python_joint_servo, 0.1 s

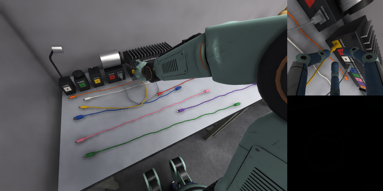R joints -2 -3 119 1 -6 58, 583 22 83, 82 3 -58, 32 -85 41, 31, tips 0 -21 147, 25 14 147, -18 10 146. Torso joints 45. Base. Camera 89 181 466, 62 -24 -75, -37 -93 0
arm.servo_j([-0.038, -0.044, 2.084, 0.017, -0.097, 1.020])
arm.gripper.move(0.031)
arm.move_thumb(0.000, -0.021, 0.147)
arm.move_index(0.025, 0.014, 0.147)
arm.move_middle(-0.018, 0.010, 0.146)
torso.move(0.045)
base.move(0.000, 0.000, 0.000)

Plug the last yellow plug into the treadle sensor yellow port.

arm.servo_j([-0.038, -0.047, 2.082, 0.018, -0.092, 1.019])
arm.move_middle(-0.019, 0.011, 0.147)
